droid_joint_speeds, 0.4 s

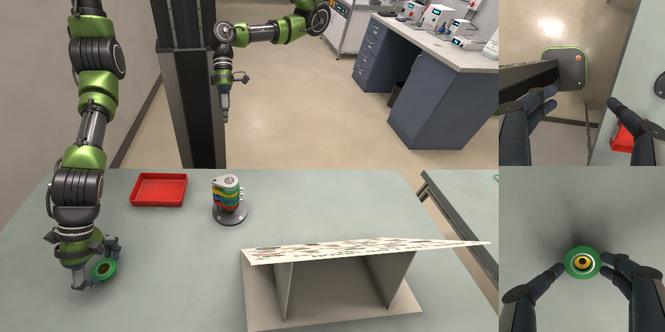R joints 5 17 58 -19 -38 -151, 609 -288 883, 0 0 -100, -92 39 0, 51, tips 0 -34 146, 12 35 146, -12 34 147. L joints -77 -41 132 -38 -79 -107, 181 91 1022, 0 0 -100, 99 -12 0, 72, tips 0 45 146, 12 -44 147, -12 -44 147. Torso joints 842. Base. Camera 919 -17 1482, -68 19 -70, 24 97 4

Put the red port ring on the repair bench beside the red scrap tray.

[0.00, 0.01, -0.02, -0.02, 0.00, 0.04, 0.53, 0.000, -0.017, 0.000, 0.000, 0.020, -0.001, 0.000, 0.017, 0.001, 0.00, 0.00, 0.00, 0.00, 0.00, 0.00, 0.42, 0.000, 0.000, 0.000, 0.000, 0.000, 0.000, 0.000, 0.000, 0.000, 0.000, 0.000, 0.000, 0.000]
